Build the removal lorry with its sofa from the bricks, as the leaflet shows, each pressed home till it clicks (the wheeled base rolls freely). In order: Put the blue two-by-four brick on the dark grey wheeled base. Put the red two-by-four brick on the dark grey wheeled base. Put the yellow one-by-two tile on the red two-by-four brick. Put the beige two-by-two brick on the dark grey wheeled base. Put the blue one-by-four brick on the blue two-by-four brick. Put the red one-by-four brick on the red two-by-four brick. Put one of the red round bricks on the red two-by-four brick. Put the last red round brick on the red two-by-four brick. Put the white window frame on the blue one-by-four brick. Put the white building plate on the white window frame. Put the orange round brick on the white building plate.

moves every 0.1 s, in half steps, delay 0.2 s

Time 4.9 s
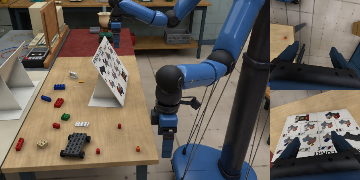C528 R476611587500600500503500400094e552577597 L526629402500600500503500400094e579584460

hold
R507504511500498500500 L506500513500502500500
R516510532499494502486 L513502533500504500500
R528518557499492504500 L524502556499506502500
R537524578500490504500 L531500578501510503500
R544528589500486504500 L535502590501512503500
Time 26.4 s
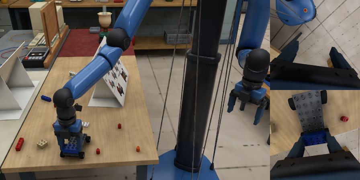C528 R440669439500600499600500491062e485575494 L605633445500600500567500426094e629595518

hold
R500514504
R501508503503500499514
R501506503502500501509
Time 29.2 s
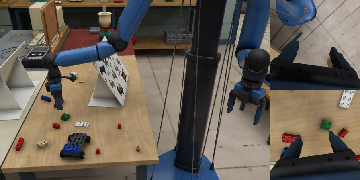C528 R407665517503600501522500403080e482588531 L604633445500600500567500426094e629595518

R477508568500530504500
R482506553501524503500
R486504537501516503500
R493504519501508503500
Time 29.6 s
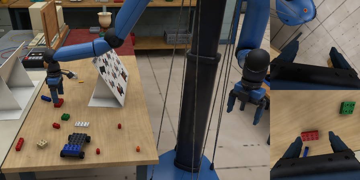C528 R401667534501600499496499400080e477586538 L604633445500600500567500426094e629595518

hold
hold
hold
R500514500500498500500
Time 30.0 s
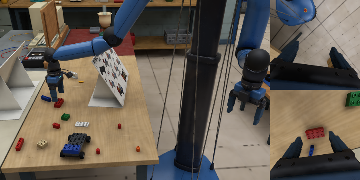C528 R400667537500600500490500400080e476585540 L604633445500600500567500426094e629595518

R498530499500496500500
R498536499
R500536500500498500500
R500530500
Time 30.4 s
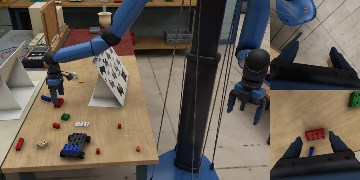C528 R399672537500600500492500400080e474584540 L605633445500600500567500426094e629595518

R500520500
R500508500
R500502500
hold
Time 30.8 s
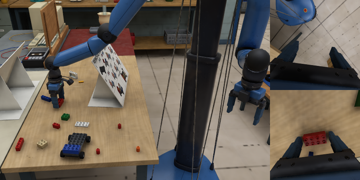C528 R399678537500600500493500400080e470581539 L604633445500600500567500426094e629595518

R501500498500500500460
R501500498500500500460
R500500500500500500460
R500498500500500500460
R500498500500500500460
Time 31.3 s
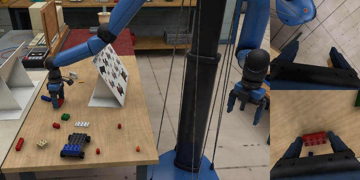C528 R399678537500600500493500400078e469581539 L604633445500600500567500426094e629595518

R502500501500500500490
R502500501500500500490
R500500500500500500490
hold
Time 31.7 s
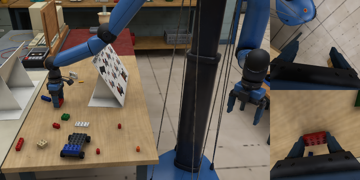C528 R399678537500600500493500400062e469581539 L604633445500600500567500426094e629595518

hold
hold
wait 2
R502476501
R505454493501496498500
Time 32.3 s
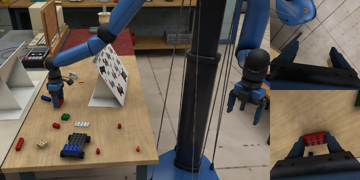C528 R399678537500600500493500400062e469581539 L604633445500600500567500426094e629595518

R515448465500484496500
R525452433500470496500
R532466414500460494500
R536478404501456492500
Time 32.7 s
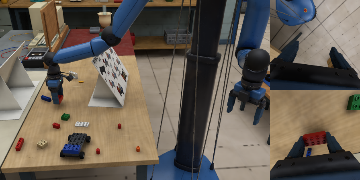C528 R401670534501600500498500400062e475585538 L604633445500600500567500426094e629595518

R536482404501456492500
R535486413500458494500
R529488423502462494500
R524488436502470494500
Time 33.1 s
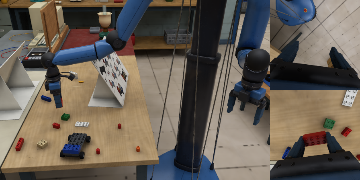C528 R408664514506600502530500405062e480587531 L605633445500600500567500426094e629595518

R518490453501478496500
R514494469501484498500
R506496483500492500500
R502498494498496499500
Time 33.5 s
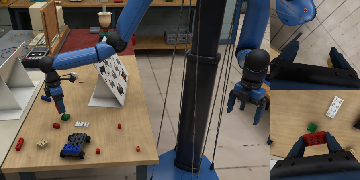C528 R414662500508599505552500414062e482587525 L604633445500600500567500426094e629595518

hold
hold
hold
hold
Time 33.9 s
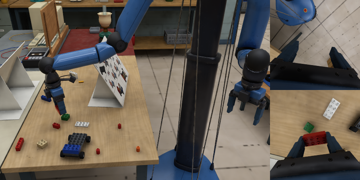C528 R415661497509599505556500417062e482587524 L604633445500600500567500426094e629595518

B499501495
B496505481
B492510464
B490513454
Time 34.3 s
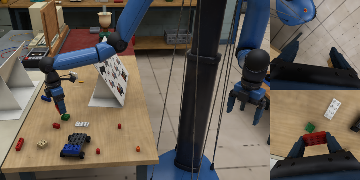C528 R414661499509599505554500416062e482587525 L604633445500600500566500425094e629595518

B491512456
B493509469
B497504487
hold
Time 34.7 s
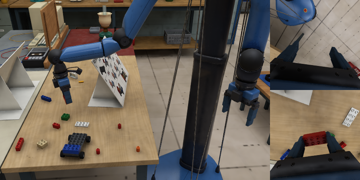C528 R418661523509600504543499410062e487587538 L599632444500600500556500417094e632595513

hold
hold
hold
hold
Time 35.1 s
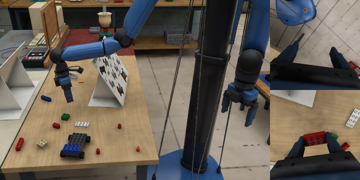C528 R418662524509599504542500409062e489587540 L597633443500600500555500417094e633595512

hold
hold
hold
hold
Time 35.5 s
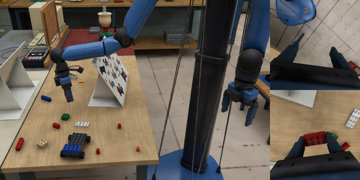C528 R418661525509600504542500409062e488587540 L598633444500600500555500417094e633595512

R506500479500490500500
R518498458499480502500
R528498438499470504500
R534498421497460503500
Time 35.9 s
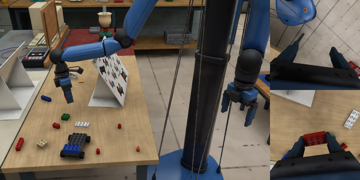C528 R419661521509600504547500412062e489587540 L597633444500600500555500417094e633595512

R533498412497456503500
R533502412497456503500
R534500408495456502500
R537498407495456502500
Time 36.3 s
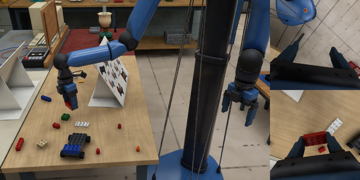C528 R425661506505600505568500427062e494588534 L598633444500600500555500417094e633595512

R537496407495456502500
R537496407495456502500
R536498411495458502500
R533500416496460500500
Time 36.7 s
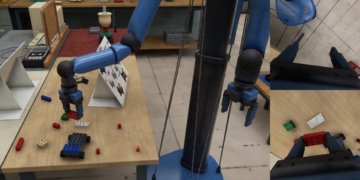C528 R434661483501600503591500458062e497588528 L598633444500600500555500417094e633595512

R527502427496464500500
R522510442497472501500
R513518464497484501500
R506522485498492499500
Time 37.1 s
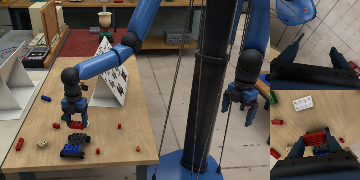C528 R441661465500600500599500486062e498586519 L598633444500600500555500417094e633595512

R501516498
R499506502
R499502502
hold
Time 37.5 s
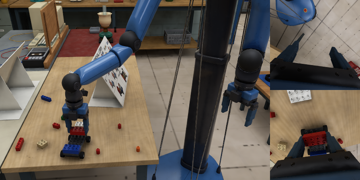C528 R442665462500600499600500492062e497583516 L598633444500600500555500417094e633595512

hold
hold
R499508504
R497514507500502500500
R498514506
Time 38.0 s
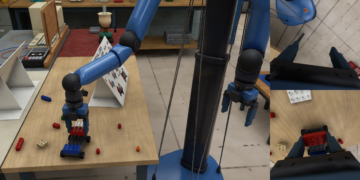C528 R442666462500600499600500492062e497583516 L598633444500600500555500417094e633595512

R500510500
R503506499
R502502501
R499502502
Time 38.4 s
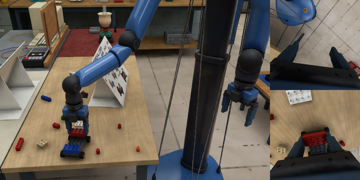C528 R442668463500600499600500491062e496583516 L598633444500600500555500417094e633595512

hold
hold
R497502501
hold
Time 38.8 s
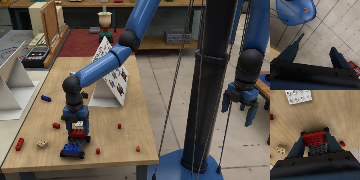C528 R442669463500600499600500491062e496583516 L598633444500600500555500417094e633595512

R497502501
R499506502
R502510501
R504514501
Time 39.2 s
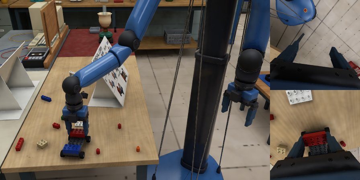C528 R441669463500600499600500491062e495583515 L598633444500600500555500417094e633595512

R505520504
R505524504
R506530507
hold
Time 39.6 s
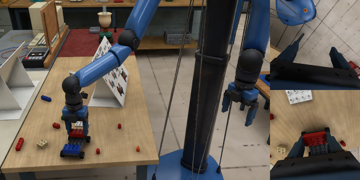C528 R441669463500600499600500491062e495582515 L598633444500600500555500417094e633595512

hold
hold
hold
hold
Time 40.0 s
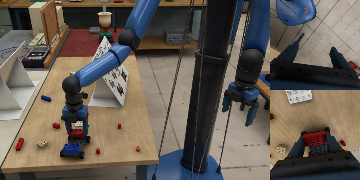C528 R441669463500600498600500491062e494582515 L598633444500600500555500417094e633595512

hold
R502516505
R500504504
R500498500
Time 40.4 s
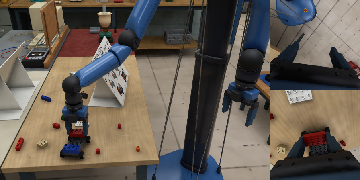C528 R441669463500600498600500491062e494582515 L598633444500600500555500417094e633595512

R500494500
R502494501
hold
hold
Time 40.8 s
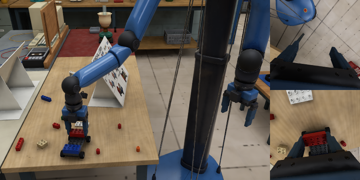C528 R441669463500600500600500491062e496583516 L598633444500600500555500417094e633596512

hold
hold
hold
hold
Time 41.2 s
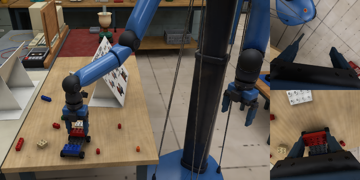C528 R441668463500600499600500491062e496583516 L598633444500600500555500417094e633595512

R500500500
hold
hold
hold
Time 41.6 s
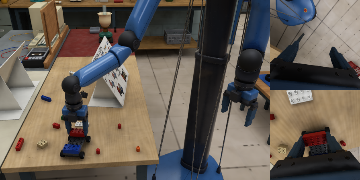C528 R441668463500600499600500491062e495583516 L598633444500600500555500417094e633595512

hold
R502502501
R502504501
R502506501
hold
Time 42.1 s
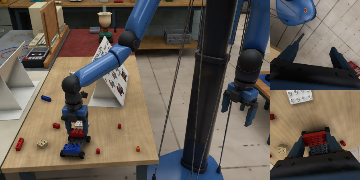C528 R441668463500600499600500491062e495583516 L598633444500600500555500417094e633595512

R504504501
R504504500
R504504500
R504504500
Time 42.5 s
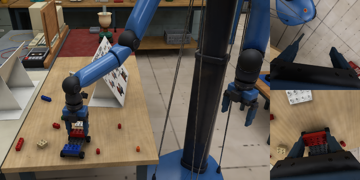C528 R441669463500600499600500491062e495583515 L598633444500600500555500417094e633595512

R504504501
R504506501
R502510501
R504514501
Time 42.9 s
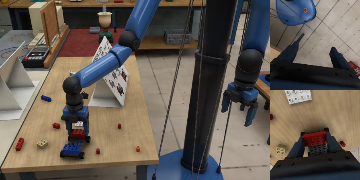C528 R442669463500600499600500491062e496583516 L598633444500600500555500417094e633595512

R505520504
R506524507
R506528507
R506528507
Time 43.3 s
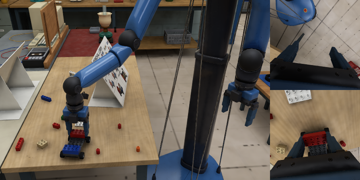C528 R442669462499600499600501491062e495582515 L598633444500600500555500417094e633595512

hold
hold
R504516506
R504510506503500499514
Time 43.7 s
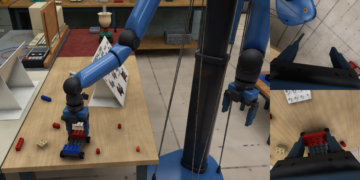C528 R442670463499600499600501491062e495582515 L598633444500600500555500417094e633595512

R503508503501500498509
hold
hold
hold
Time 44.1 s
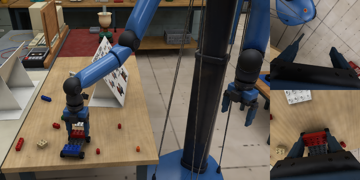C528 R442670463499600499600500491063e496583515 L598633444500600500555500417094e633595512

hold
R499496502
R499474502
R499454508500504500500
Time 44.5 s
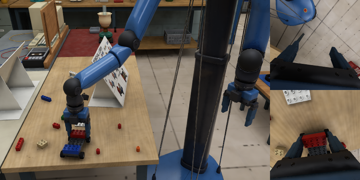C528 R442671463500600499600500491071e495583515 L598633444500600500555500417094e633595512

R493454542500512500500
R487466581502520501500
R481480602503524499500
R477492607501526498500
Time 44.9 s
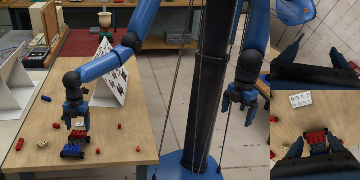C528 R441663467500600499599500487071e499586520 L598633444500600500555500417094e633595512

R479494607501528498500
R481494608502526501461
R481492608502526501500
R482492606503526499500
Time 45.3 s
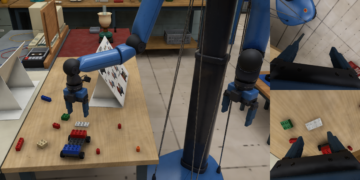C528 R437660487500600499595499470071e503592533 L598633444500600500555500417094e633595512

R480492606503526499500
R479494607503526499500
R477496607503526499500
R478496605503526499500
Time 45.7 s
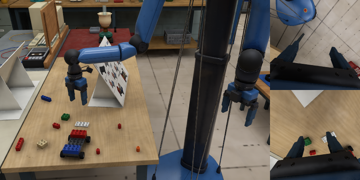C528 R433658514501600500586499449058e507594541 L598633444500600500555500417094e633595512

R478498605503526499500
R478500605503526499500
R482502606502526501500
R483502607502526501500
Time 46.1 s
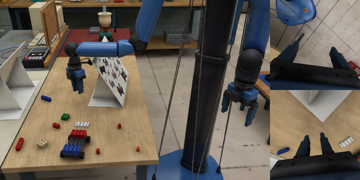C528 R428658537502600501574499433032e505594547 L598633444500600500555500417094e633595512

R482504604502526501500
R480506604502526501500
R480508604500524500500
R481512602499524502500
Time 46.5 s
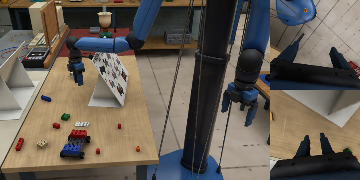C528 R424658558503600501561499421032e501593554 L598633444500600500555500417094e633595512

R482514600501524503500
R485514597501524503500
R489514586501520503500
R492516572501516503500
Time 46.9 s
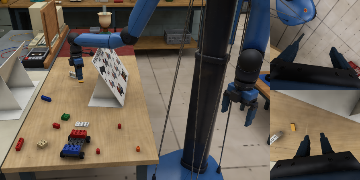C528 R419661584502600500543499410032e494589562 L598633444500600500555500417094e633595512

R494514555499514502500
R496510539499510502500
R499506521
hold
